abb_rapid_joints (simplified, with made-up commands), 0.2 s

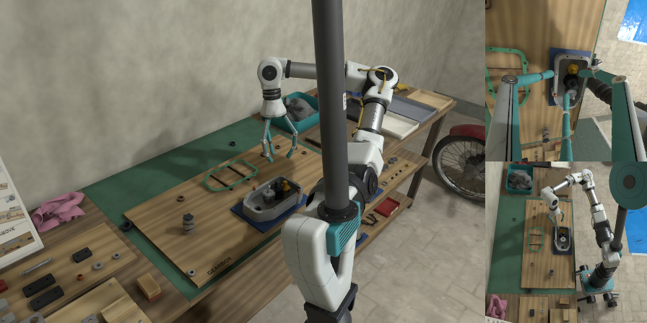R joints -8 114 33 109 -56 101 65, 398 -320 167, -23 6 -97, -82 53 23, 60, tips 0 -36 200, 32 19 199, -31 18 200. Torso joints 180. Base. Camera -138 632 872, 48 -67 -56, -80 -60 3
MoveAbsJ [-7.6,114.2,33.0,109.4,-55.6,101.1,64.7], v10, fine, tool0;
g_MoveTo 60.0;
Set_thumb [0.0,-36.2,199.6];
Set_index [31.7,18.6,199.5];
Set_middle [-31.4,18.1,199.9];
Set_torso [180.3];
Set_base [0.0,0.0,0.0];

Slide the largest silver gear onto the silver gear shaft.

MoveAbsJ [0.3,113.2,21.1,103.6,-54.8,102.5,56.0], v300, fine, tool0;
g_MoveTo 59.5;
Set_thumb [0.0,-36.0,199.6];
Set_index [31.8,18.5,199.4];
Set_middle [-31.4,17.9,199.9];
Set_torso [181.4];
Set_base [-0.1,-0.1,0.0];
